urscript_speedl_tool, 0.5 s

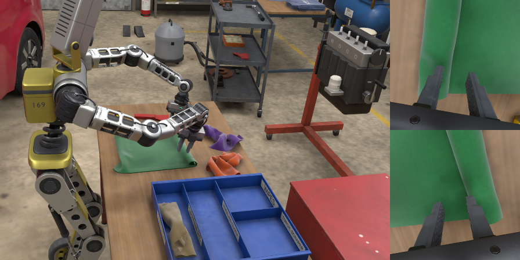R 28 1060 1713, -27 96 9, 94 24 22, 31. L -23 1061 1914, -20 96 -19, -95 -24 -22, 32. Base. Camera 1130, 4 49 87, 100 -7 0

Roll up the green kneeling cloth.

speedl(in_tool([0.005, 0.008, -0.007, -0.23, -0.16, -0.33]), a=5) # right
rq_move(163) # right
speedl(in_tool([0.004, -0.009, -0.007, 0.22, -0.16, 0.32]), a=5) # left
rq_move(160) # left
set_base([0.000, 0.000, 0.000])
